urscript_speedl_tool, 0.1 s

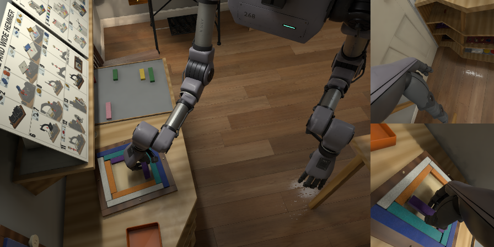R -194 1022 509, 26 94 22, -90 32 -30, 21, tips 15 29 125, 22 64 125, 5 64 126, -12 41 60, -27 39 54. L 434 966 459, 18 92 34, 44 -38 81, 96, tips 15 12 123, 26 -105 124, 5 -106 125, -16 -106 122, -40 -102 103. Base. Camera 1881, -2 82 57, 100 3 0

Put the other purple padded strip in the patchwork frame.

speedl(in_tool([-0.003, 0.005, 0.004, 0.08, -0.02, -0.05]), a=5) # right
rq_move(240) # right
set_thumb([0.000, 0.000, 0.000]) # right
set_index([0.000, 0.000, 0.000]) # right
set_middle([0.000, 0.000, 0.000]) # right
set_ring([0.000, 0.000, 0.000]) # right
set_little([0.000, 0.000, 0.000]) # right
speedl(in_tool([0.000, 0.000, 0.000, 0.00, 0.00, 0.00]), a=5) # left
rq_move(0) # left
set_thumb([0.000, 0.000, 0.000]) # left
set_index([0.000, 0.000, 0.000]) # left
set_middle([0.000, 0.000, 0.000]) # left
set_ring([0.000, 0.000, 0.000]) # left
set_little([0.000, 0.000, 0.000]) # left
set_base([0.000, 0.000, 0.00])
